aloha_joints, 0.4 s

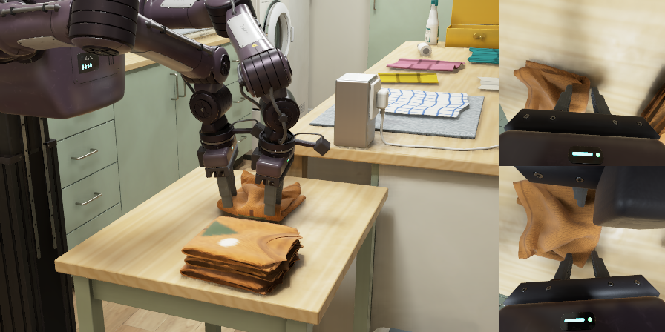R joints 99 17 -113 106 -58 -2 165, 421 19 37, 9 17 -98, 22 -96 -15, 36. L joints 95 -8 -118 55 -82 21 -26, 521 9 37, -12 18 -98, 5 -98 -18, 36. Torso joints 704. Base. Camera 914 -1089 494, -36 88 -31, 93 37 -1
[1.660, -0.137, -2.052, 0.958, -1.430, 0.373, -0.448, 0.33, 1.721, 0.294, -1.964, 1.849, -1.019, -0.040, 2.886, 0.33, 0.704, 0.000, 0.000, 0.000]

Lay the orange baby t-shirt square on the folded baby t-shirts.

[1.650, -0.136, -2.055, 0.958, -1.422, 0.367, -0.446, 0.33, 1.711, 0.288, -1.968, 1.839, -1.013, -0.047, 2.881, 0.42, 0.704, 0.000, 0.000, 0.000]
